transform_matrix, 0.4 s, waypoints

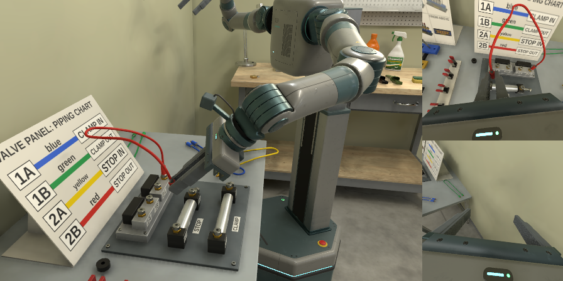R 423 -434 483, 76 14 -64, 30 -94 16, 128. L 727 659 177, 58 -38 -72, -31 -92 24, 13. Base. Camera 839 1250 549, -28 -87 -41, -95 30 0
right matrix: 0.575 0.304 0.759 0.423 0.315 -0.939 0.137 -0.434 0.755 0.160 -0.636 0.483; gripper: 0.128
left matrix: 0.755 -0.310 0.578 0.727 -0.087 -0.921 -0.380 0.659 0.650 0.237 -0.722 0.177; gripper: 0.013
base: 0.000 0.000 0.000

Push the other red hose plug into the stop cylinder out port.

right matrix: 0.575 0.303 0.760 0.423 0.315 -0.939 0.136 -0.434 0.755 0.161 -0.635 0.483
left matrix: 0.522 -0.465 0.715 0.729 -0.273 -0.885 -0.377 0.663 0.808 0.002 -0.589 0.121; gripper: 0.000
base: 0.000 0.000 -0.001
